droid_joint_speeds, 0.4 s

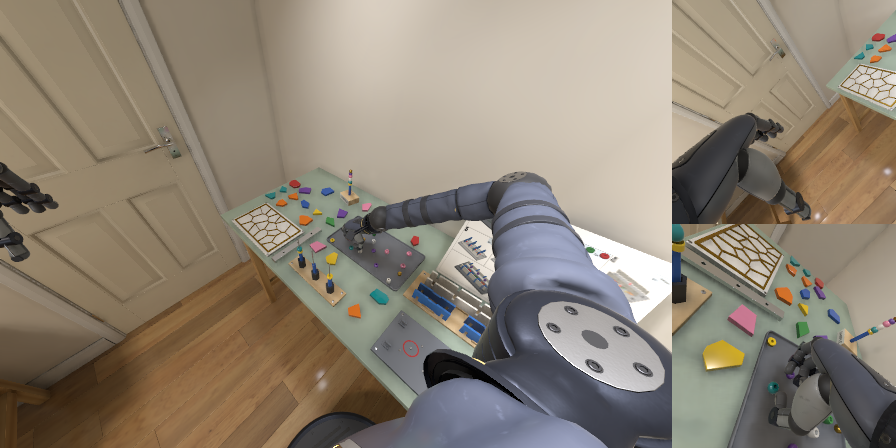R joints 81 62 -117 89 48 -24 55, 569 -379 34, 0 0 -100, 100 8 0, 14, tips 17 26 106, 17 68 108, 7 43 74, -10 40 66, -21 39 60. L joints 77 36 -35 106 55 -115 42, 549 216 439, 0 0 -100, -100 0 0, 96, tips 15 12 123, 21 -106 124, 4 -106 125, -13 -107 122, -28 -104 102. Torso joints 748. Base. Head -31 44. Camera 121 -42 664, 62 -37 -69, -51 -86 0

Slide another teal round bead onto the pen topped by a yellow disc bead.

[-0.16, -0.08, 0.04, -0.13, -0.16, 0.09, 0.14, 0.85, 0.000, 0.000, 0.000, 0.000, 0.000, 0.000, 0.000, 0.000, 0.000, 0.000, 0.000, 0.000, 0.000, 0.000, 0.000, 0.00, 0.00, 0.00, 0.00, 0.00, 0.00, 0.00, 0.00, 0.000, 0.000, 0.000, 0.000, 0.000, 0.000, 0.000, 0.000, 0.000, 0.000, 0.000, 0.000, 0.000, 0.000, 0.000, 0.000, 0.000, 0.000, 0.000, 0.00, 0.00]
